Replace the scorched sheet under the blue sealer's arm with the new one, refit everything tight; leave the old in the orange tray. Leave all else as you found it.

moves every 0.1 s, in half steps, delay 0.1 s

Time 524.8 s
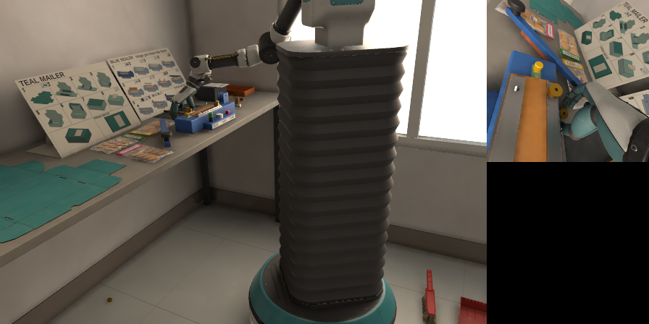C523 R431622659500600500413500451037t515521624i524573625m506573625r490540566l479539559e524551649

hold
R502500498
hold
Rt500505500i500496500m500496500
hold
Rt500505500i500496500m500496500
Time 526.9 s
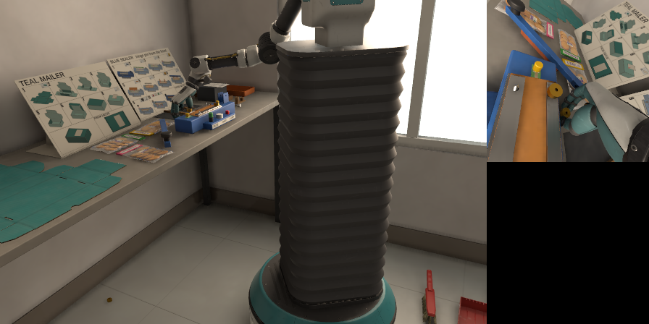C523 R431620659499600500413500451015t516532624i524561625m506563625r490540562l479539556e525551650

R502460498r500500497
R502466498r500501497l500501498
R502478498
R500486498
Rr500501498l500501499
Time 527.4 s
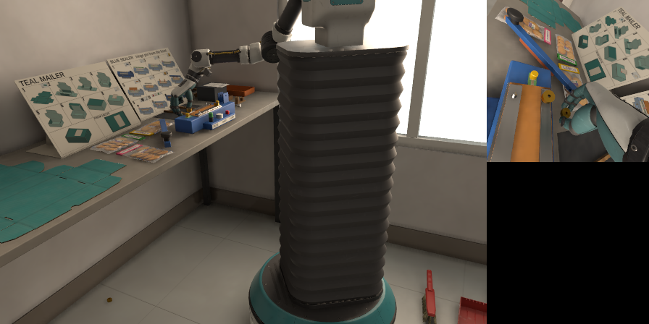C523 R431614659500600500413500451015t515532624i523561625m506563625r490541558l479541553e527550652

hold
hold
R502474498r500502499l500500499
R504452496500498500500
R507438495500490500500
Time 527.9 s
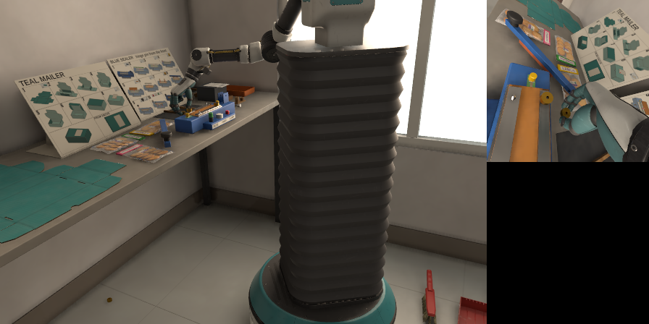C523 R431609659499600500413499451015t515532624i523561625m506563625r490543556l478541551e528549654

R513438487500480500500
R520450482500468500500
R526468476500456500500
R531484471500446498500t500510497i500496498m499494498
R533492467500438498500t500511497i500495498l500501500
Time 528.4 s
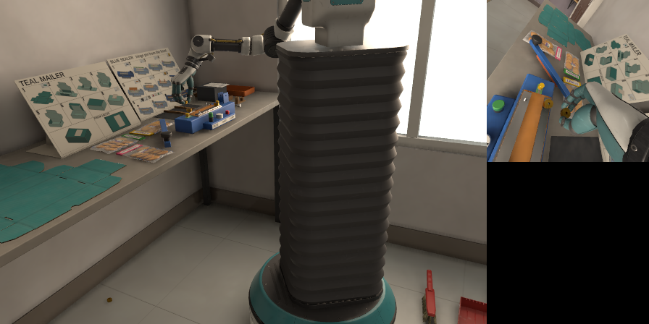C523 R436600655499600500432500427015t515532624i524561625m506563625r490543556l478541551e529546659

R538494463498430500500
R542494462498426500500t501511497m500494498
R540494461500428500500
R540496461500430498500
R535496465500438498500
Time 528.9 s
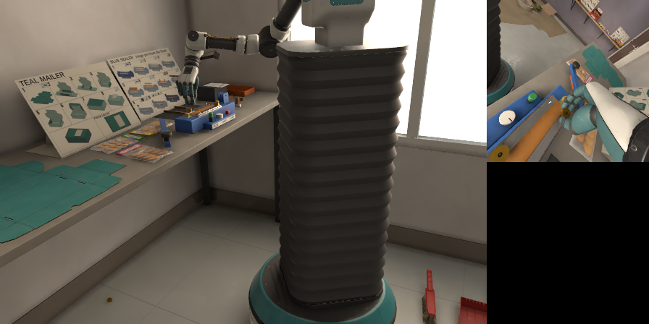C523 R445599646499600500485500401014t515532624i524561625m506563625r490543556l478542551e524546656

R529494471500446498500
R522496478500458500500
R518502484498470500500
R513510489500482498500
R507514493500490498500
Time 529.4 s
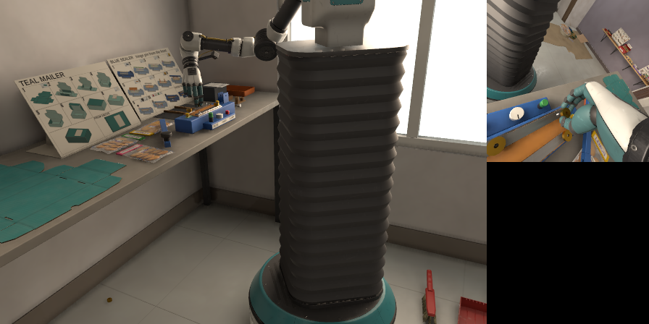C523 R451600641500600500518500402014t515532624i524561625m506563625r490543556l478542551e520548650

R505510494
R502502498
hold
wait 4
R502502498
R502508500
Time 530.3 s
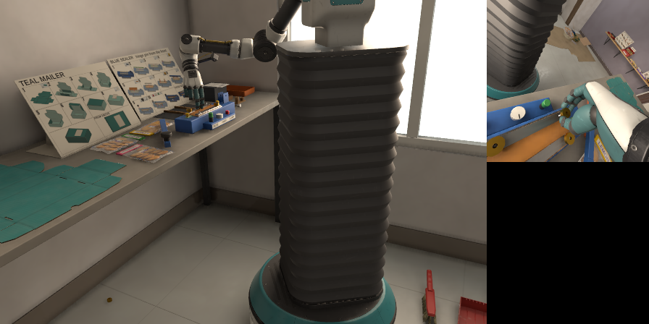C523 R451602641500600500520499402014t515532624i524561625m506563625r490543556l478542551e519548649

R502508500
hold
R500500498
hold
R500498496
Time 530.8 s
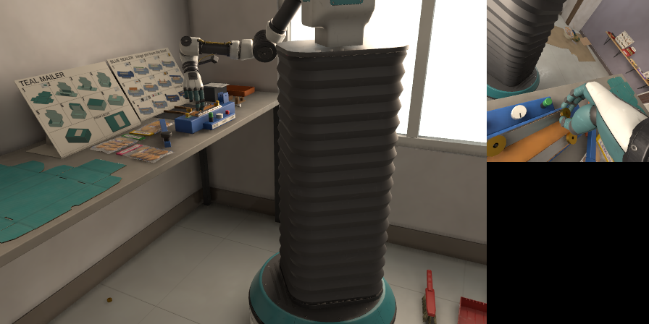C523 R451604641500600499520499402014t515532624i524561625m506563625r490543556l478542551e519548648

R502498496
R504498496
R506498501
hold
R502498502
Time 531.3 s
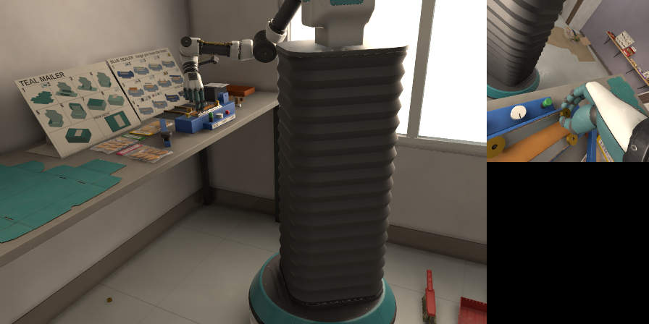C523 R451604641500600500520500402014t515532624i524561625m506563625r490543556l478542551e519549648

R500498500m500493497
R498498500
R498498498
R500498496
R502500496
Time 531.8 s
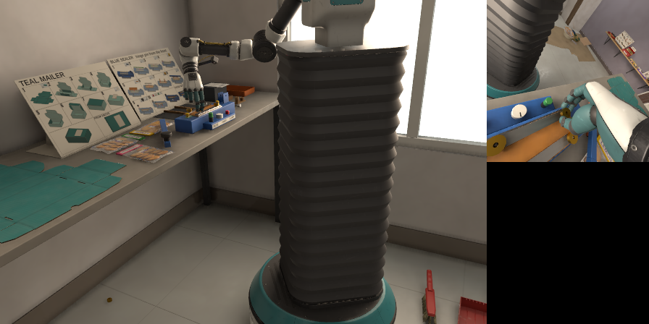C523 R451605641500600499520499402014t515532624i524561625m506563625r490543556l478542551e518548648

hold
hold
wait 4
R502500498t500506499i499498500m500496499
R502502498500508500500t500501500i500499500m500499500
R502502498500544500500t500501500i500500499m500500499
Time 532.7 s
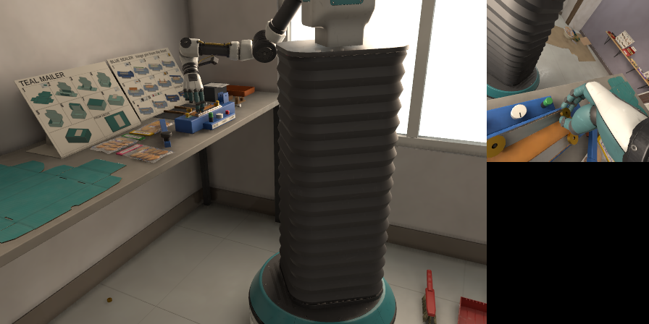C523 R451605641500600500520499402015t515531625i524561625m506563625r490543556l478542551e519549648

R502498500502584500500t500501500i500500499m500500499
R504498500500606500500i500499500
R504496498500610502500m500499500
R502496498500608502500
R500496498500604502500t500501499m500498500
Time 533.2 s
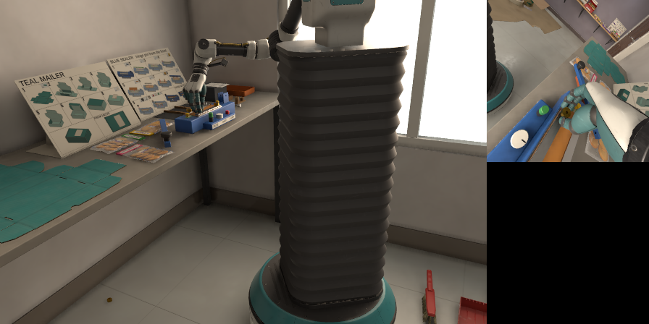C523 R451606641501600500448501415017t515531625i525562625m506564625r490543556l478542551e542550659

R498496498500600502500i499498499m500497500
R498498498502600502500t501501499
R500498498502600502500i498497499
R500498498502602500500m500498499
R500498500502604500500t500502500i499496499m500498499
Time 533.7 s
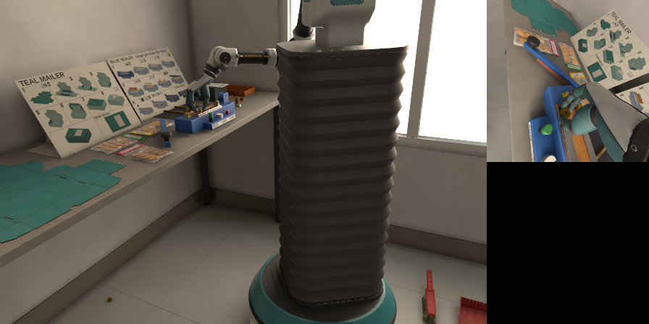C523 R451606641500600500401500485017t516531624i525562625m506563626r490543556l478542551e555560645

R500498500502610500500t500503500
R500498500502614500500
R500498498502614500500
R500498498502614498500t501504499i499496498
R500498498502616498500i499496498
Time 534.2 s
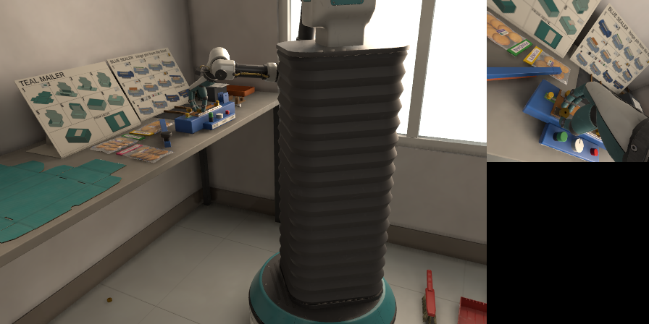C523 R451606641499600499430500572017t514530625i525562625m506562625r490543556l478542551e547566619

R500498498502616498500t502501499i499499499m499503500
R500498500500616498500i499500499
R500496500500596498500t502496499i499505500m499508500r500499501l500500501
R500496500502520498500t501495499i499506500m500505500r500498503l501498503
R502496498502440498500t501495499i500507501m501504500r500499503l501497504
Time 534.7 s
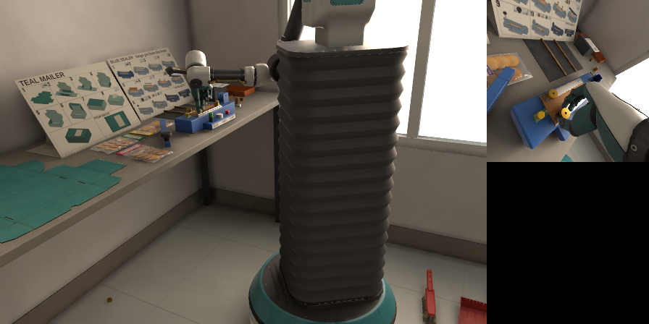C523 R451606641499600500511500599023t516528624i523564624m505567625r490543557l478542552e529563610

R506496499500394498500t499497500r500498506l500499504
R504494500500384500500t499499501r500499505l500500502
R502496500500384502500r500500504l500500502
R500498498500384502500r500500502
R498496498500384502500r500500502l500500502
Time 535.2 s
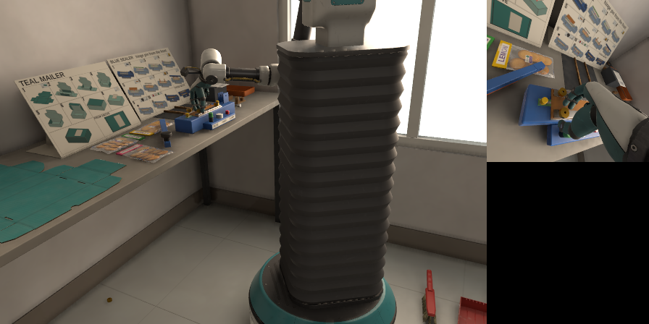C523 R451606641501600500431500573030t515524624i524569625m506570625r490541564l478540556e550566622

R498496498500384502500
R500496498498388502500r500500502l500500502
R500496498498392500500l501499502
R500494498498394500500
R498494496498398502500
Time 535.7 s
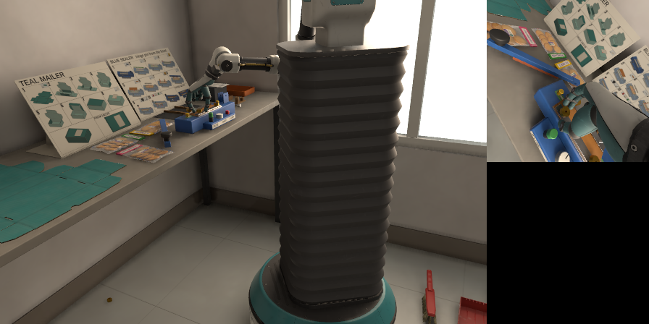C523 R451606641501600501401501486030t515524624i524569625m506570625r490541566l478539559e554557650

R498494498498400502500
R498494498498398500500
R498494498498396500500
R498494498498394500500
R498494498498390500500t500505500i500497500m500496500
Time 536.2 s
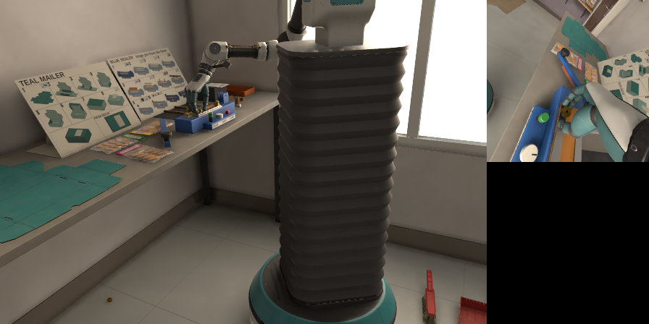C523 R451606641500600501447501415030t515524624i524569625m506570625r490541566l479539560e538550658

R498492496498386500500
R499492494496410500500t500505500i500496500m500496500
R500492496498488500500t500504500i500497500m500495500
R502496498500564500500i500497500
R506496501500602500500t500500499i500499500m500499500
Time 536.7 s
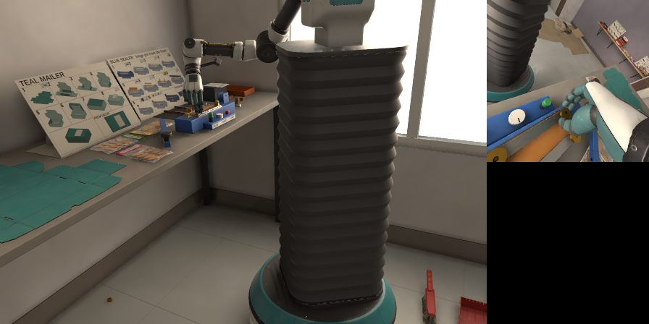C523 R450606641500600501497501400019t515530625i524565625m506564625r490541566l479539560e528550654

R506494499498610502500t501510497i499496499m500496498r500500499l500500499
R502494498498606502500t502520493i499492498m499491496r500500497l500500497
R500496498500602502500t503528489i498487496m499486494l501500497
R498496498500602502500i498487496m499484493r500500497
R496496498500600502500t501520492i498489496m500486494r500500497l501501497
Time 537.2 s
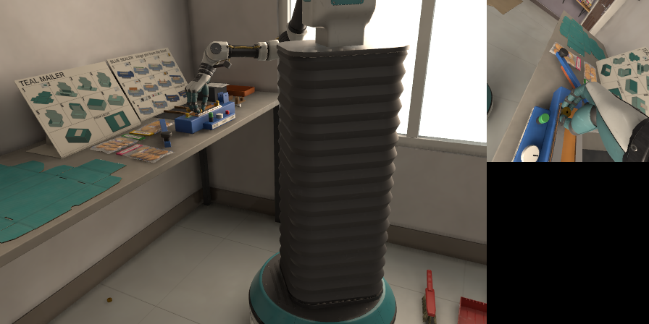C523 R451606641501600500420500441013t517535623i524563625m506564625r491541564l479539557e550553657

R496496498500600502500t499513496i499493498m500490496
R498496500502602500500t499512496i499494498m500492496r499500497
R498496500502606500500i499495499m499492497r499500497l500500498
R498496502502612498500t498510497i499496499m499494498l500500498
R498496502504614500500t498507498i500498499m500495498r500501497l500500498
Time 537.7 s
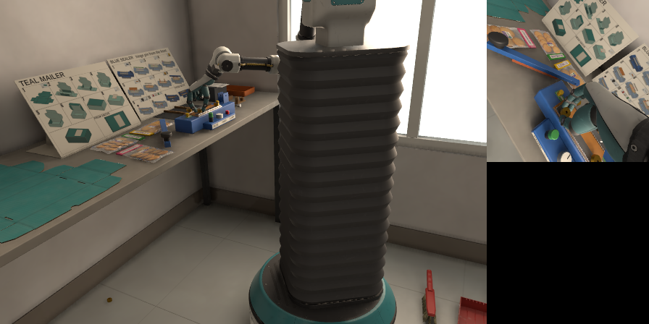C523 R451606641500600499403500525014t517534624i523563625m506563625r490540559l479540553e554564633

R500496502504614498500m500495498l500501498
R500498502502614498500t498509497r500501498
R500498502502616498500t500511496i499496499r500501499
R500496502502614498500t500507498i499498499m500498499
R500496500502614498500t501502500i500499500m500501500r500500501
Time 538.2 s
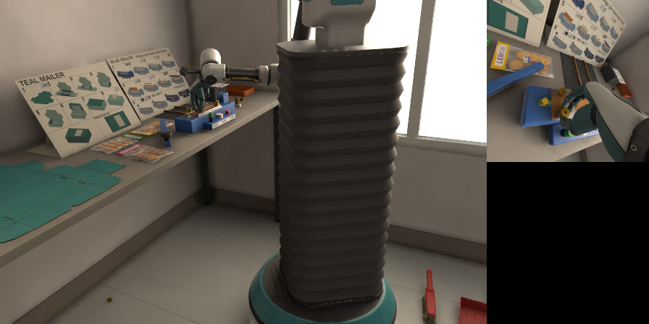C523 R451606641500600499459501591015t514532624i524563624m506561624r490541557l478541551e542566615

R498496500502598498500t502498500i500502500m500503500l500499501
R498496500502558498500i500503500m500504500
R500496500502522500500
Ri500499500m500501501
Rt502502500
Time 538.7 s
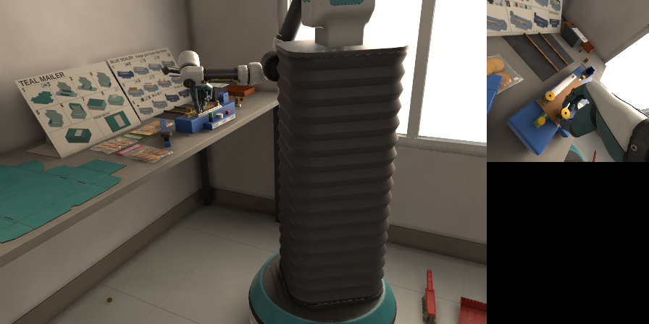C523 R451606641500600501522500597022t514528624i524565624m506565624r490541558l478540552e525562610

hold
Rt502503500
hold
hold
R500494498500484500500t501497500i500504501m500504500r500499502l501500502
R500494498500442500500t501496500i500505501l501498502
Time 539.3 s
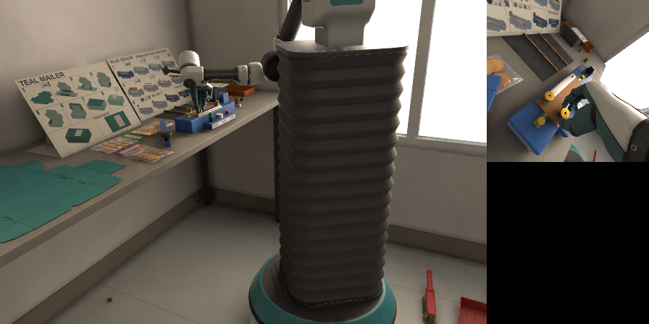C523 R451605641500600500519500598021t516528625i524564625m506565625r490541558l478540552e526562610

R502496498500406500500t501495500i500505501m500504500r500499506l501499505
R506498499500388500500t499497500l500499503
R504496498500384500500
R502496498500384502500i500501500r500500502l500500502
R500496498500384502500r500500502
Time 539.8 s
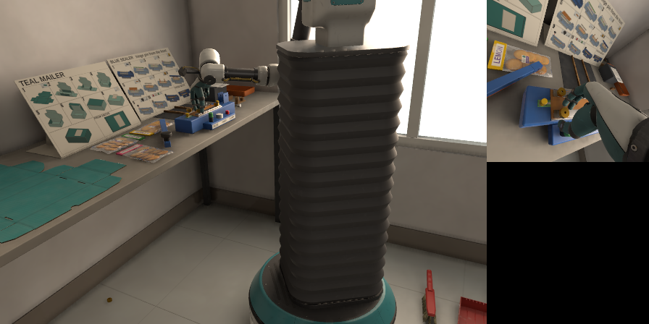C523 R451605641501600500435500576030t515524624i524569626m506569625r490540564l479538557e547566619

R500496498500384502500
R500496498500386502500l500500501
R500496498498388502500l500500501
R500496498498392500500
R500496498498396500500
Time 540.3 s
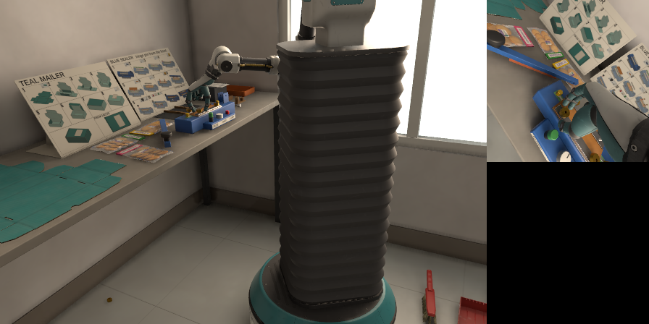C523 R451605641500600501400500490030t515524624i524569625m506569625r490540566l478538559e555559646

R500496498498400500500
R498494498498400502500
R498494498498400500500
R498494498498398500500
R498496498498394500500
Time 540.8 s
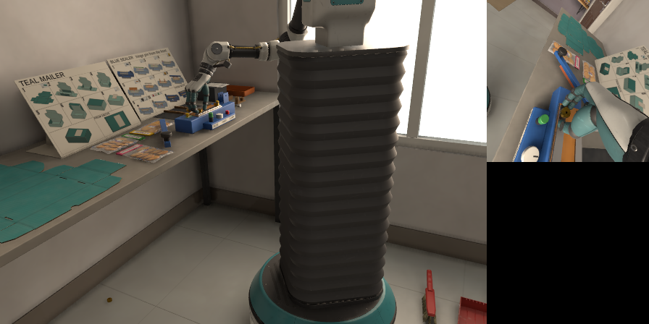C523 R451605641500600501443501418030t515524624i524569625m506569625r490540566l478538559e542550659

R498494498498390500500t500504499i500498499m500499499
R500494496498386498500t502520495i499490498m500491497r500500498l501501499
R501494494498424498500t500505500i500495500m500496500r500500501l500501501
R501494494498506498500t500501501m500497501r500500501
R502496496500576500500t499503499m500501501r500500501l500500501
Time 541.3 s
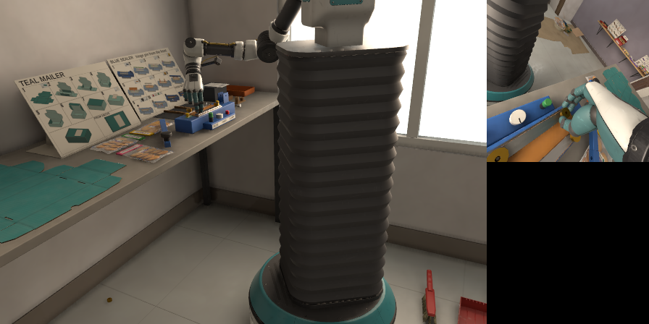C523 R450605641500600500501500400020t516529624i524564625m506564625r490540566l478539560e524549651

R506496501500606500500t502526490i498489496m499490495r500501498l500500498
R506496499498610502500t505540479i497481492m499482491r500500497l501500497
R502494496498606502500t505535482r500500497
R499494494498602502500t506533484i498482493m500482492r500500497l501501497
R499494494500600502500t506530486m500483493r500500497
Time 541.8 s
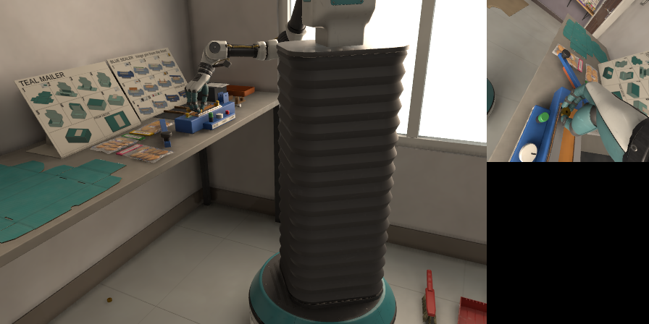C523 R451606641500600500423500437012t514535622i524562624m506563624r490540563l479540557e548552658

R499494494500600502500t506527488i497485495m499486494r500500497l500500498
R498494496500602500500t506522491i497490496m498489495r500500497l500500498
R498494496500606500500t506516495i497493498m499492497l500500498
R498496498502610500500t504511497i498495498m500495498r500501497l500501498
R498496498502612500500t503508498i498495499m501496499l500501498
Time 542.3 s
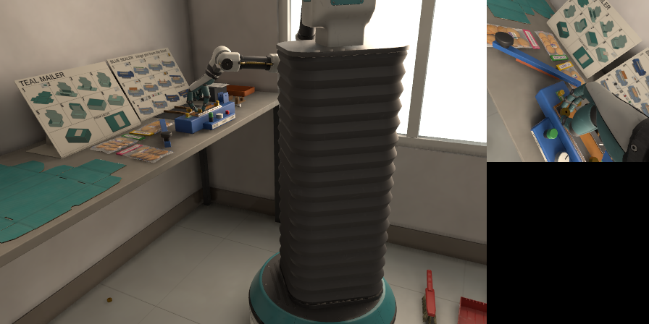C523 R451605641500600499402500519013t515534623i524563625m506563624r490540559l479540553e555563638

R498496498502614500500t502507498i499496499m500497499l500501498
R498496498502616500500i499495499m500496499r499501498
R498496500502618498500t501510497i499494498l500501499
R498496500502618498500t501511497i498493498m500495498r499501499
R500496500502618498500t501506498i499497499m500498499
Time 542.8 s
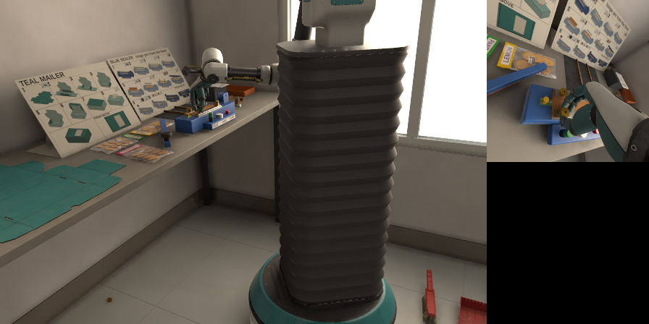C523 R451605641500600499461501592014t515533624i524562625m506562624r490542556l478542551e541566614

R500496500502616498500t500501500i500501500m500501500r501499501l500499500
R502496500502568498500t500498500i500503500m500503500
R502496500502486498500t500497500i500505500m500505500
R504496500502418498500t501496499i500505500m500505500
R504496498500390500500
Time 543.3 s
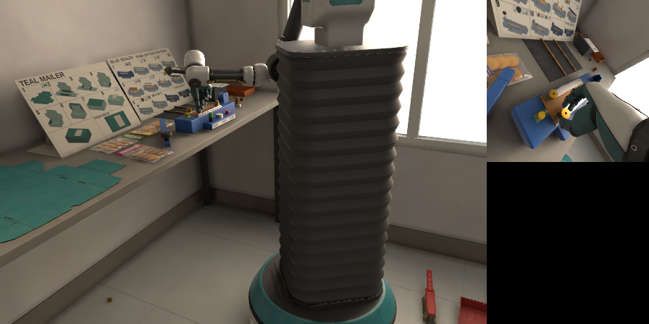C523 R451605641501600500485500599023t515528624i524567625m506566624r491541557l478541551e535565611

R504496498500384502500
R500496498500382502500t500499500i500501500r500500502l501500501
R500496498500384502500t500498501m500501501r499500504l501498503
R498496498500384502500r500499504l501499505
R500496496500386502500t500498501r499500506
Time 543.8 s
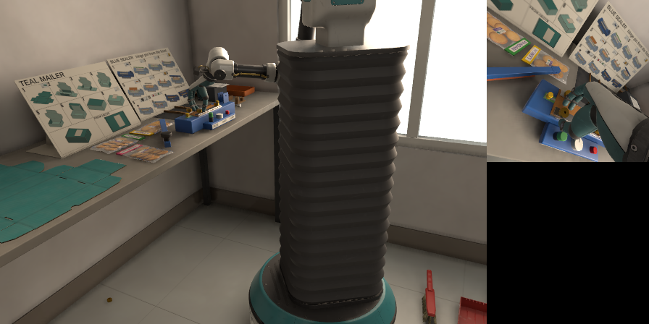C523 R451605641500600500409500542028t515525624i524569625m506569625r490540560l479540554e553565630

R500496496500390502500r500500504l500500502
R500496496498394500500r500501503l500500502
R500496498498396500500r500500502
R498494498498398500500r500500502l500500502
R498494498498398500500l500500502
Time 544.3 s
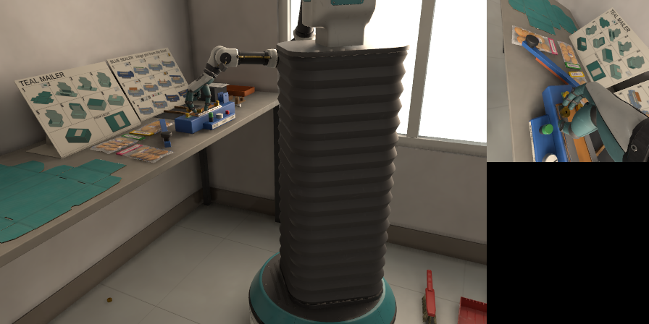C523 R451606641500600501407501462030t515524624i524569625m506569625r490540565l479540557e553556651

R498494498498398500500
R498496498498396500500
R498496496498392500500t500501500m500499500l500499501
R498494496496388500500t500505500i500496500m500496500
R498494496496386500500
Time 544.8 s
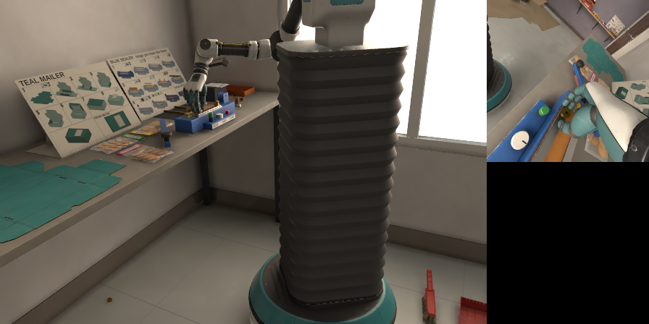C523 R451606641500600501480501402027t515525624i524568625m506568625r490540566l478539560e531550655

R500492496498412500500t500501500i500499500m501500500
R501492494498452498500t500510497i499497499m500495498r500500499l501500499
Rt500501500i500501500m500499500r499500500l501500500
Rt500510497i499496499m500495498r500500498l501501499
Rt501517495i499492499m500493498r500500497l500500497
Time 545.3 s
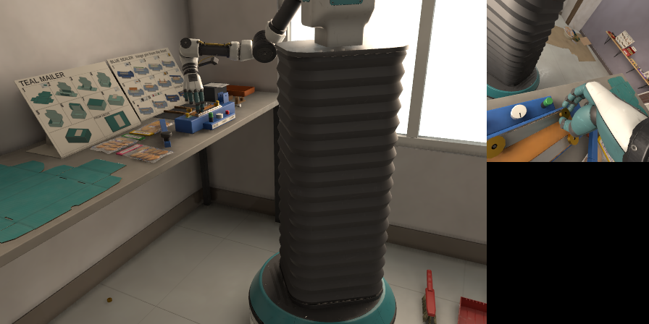C523 R451605641500600499520499402019t515530624i523565625m506564625r490540566l479539559e519549648

Rt501516495i499493498l501500497
Rt501511497i500497499m500495498r500500497l501500497
R502496496500528502500t502521493i499493498m499491496r500500497l501501498
R502498496502570502500t503527489i499490497m499488495l500500498
R502496498500600500500t503528489m499488495r500500497l500500498
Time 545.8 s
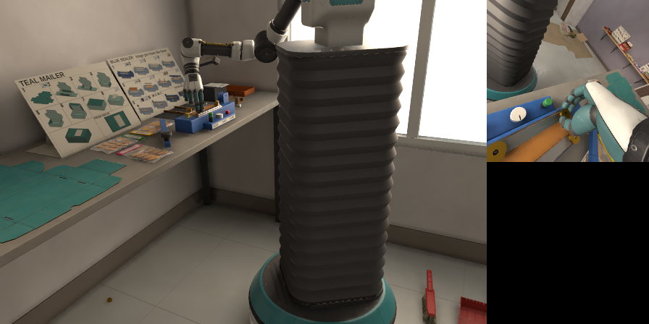C523 R451605641500600500500500400014t516533623i523561624m506562624r490540561l479540555e525549652

R502496496500610500500i499489496m500487495l500500498
R500496496500610502500t502524491i499490497m500488495r500501497l500501498
R500496496500606502500t501520492i499492497m500489496l500501498
R500496498500602502500t501516494i499495498m500492497
R500498498500600502500t500512496i499496499m500493498r499501498l500501499
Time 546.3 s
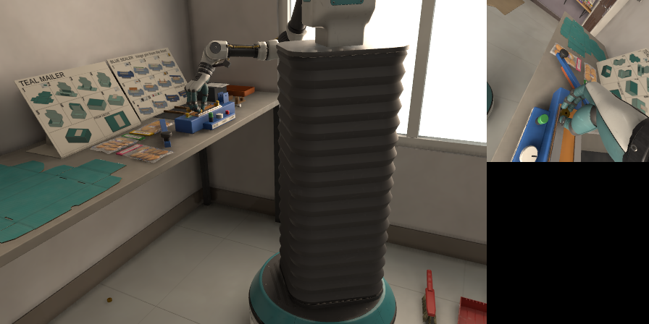C523 R451605641501600500426500433013t515533624i524561624m506563625r490541558l479540552e545551659

R500498498500600502500t500509497i499497499m500494498l500501499
R500498498502602500500t500508498i499498500m499494498
R498498498502604500500t501508498r500502499l500501499
R500498500502608500500i499497499m499493497
R500500500502614500500t501509497
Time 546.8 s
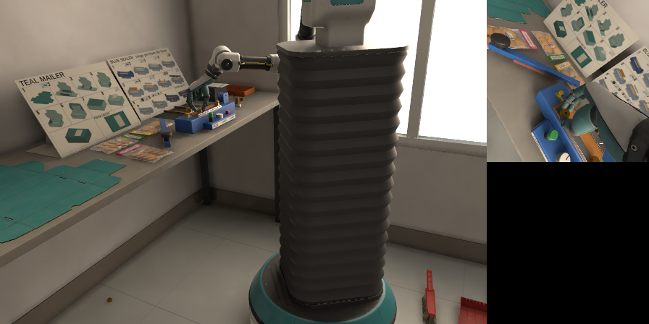C523 R451605641500600499402500522015t515532624i523562625m506563625r490543556l478542551e555563637

R500500500504616498500
R500498500504616498500t500510497
R500498500502616498500t500513496i499495498m500493497
R502498500502616498500t500510497i499496499m500494498
R502498500502614498500t500505499i500499500m500498499
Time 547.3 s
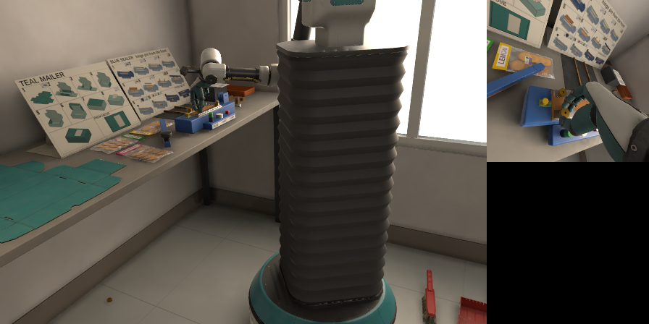C523 R451605641500600499457500590015t516532624i523561624m506562624r490543556l478542551e544566616

R502498500500610498500t500499500i500501500m500501500
R502496498500552500500t500498500i500503500m500503500
R502496498500468500500t500496500i500505500m500505500
R504498498500408500500m500505500
R504496498500388500500i500502500
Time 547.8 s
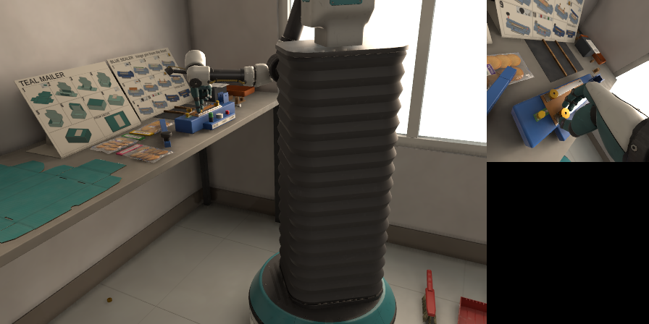C523 R451605641501600500482500598023t516528624i524566625m506567624r490543556l478542551e536565612

R502494498500384502500t500498500i500501500r500498502l500499502
R500494498500382502500t500498500i500502500r500499504l500499503
R498496498500382502500i500502501m500501501r500498507l501498506
R498496498500382502500t499498501i500502501l501499503
R498494498500386502500t499498500r500499503
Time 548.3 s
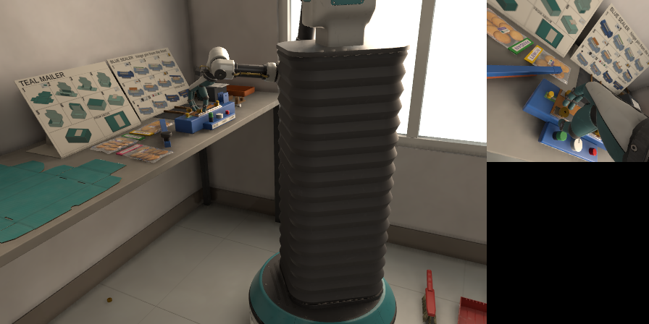C523 R451606641501600501408501539028t515525624i524569625m506569625r490541562l478540556e553565631

R498494496498390502500r500500502l500500502
R498494496498394502500r500500502
R500494496498396502500
R498494496498398502500r500500502l500500502
R498494496496398502500
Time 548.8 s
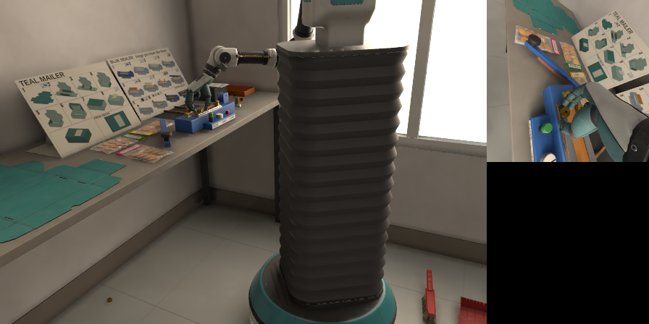C523 R451606641501600502413501451030t515524624i524569626m506569625r490541565l478540558e551554655

R498494496496400500500
R498492498498396500500r500499501l501499501
R498492496498392502500t500503500i500496500m500496500
R498494496496386502500t500504500
R499494494496390500500i500494500m500495500
